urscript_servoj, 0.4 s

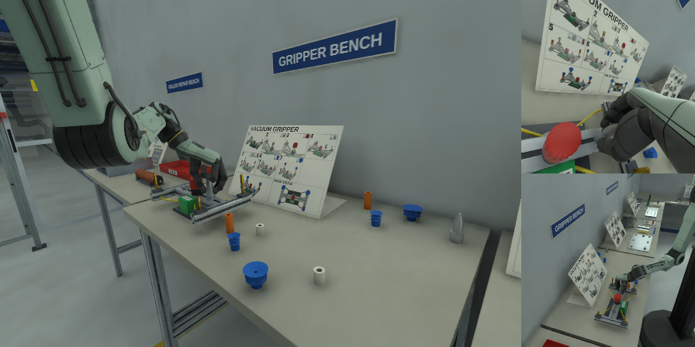R joints -25 10 89 -38 -99 88, 555 84 950, 1 0 -100, 36 -93 1, 18, tips 20 36 148, 31 73 149, 8 73 150, -13 51 68. Torso joints 841. Base. Camera -126 -319 1193, 92 31 -26, 30 -95 -7
servoj([-0.4363, 0.1820, 1.5465, -0.6605, -1.7298, 1.5279])
rq_move(216)
set_thumb([0.020, 0.036, 0.148])
set_index([0.031, 0.073, 0.149])
set_middle([0.008, 0.073, 0.150])
set_ring([-0.013, 0.051, 0.068])
set_torso([0.841])
set_base([0.000, 0.000, 0.0000])

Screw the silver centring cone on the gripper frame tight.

servoj([-0.4250, 0.3005, 1.3844, -0.6241, -1.9191, 1.8524])
rq_move(249)
set_thumb([0.021, 0.055, 0.142])
set_index([0.030, 0.067, 0.147])
set_middle([0.008, 0.063, 0.145])
set_base([0.000, 0.000, 0.0002])
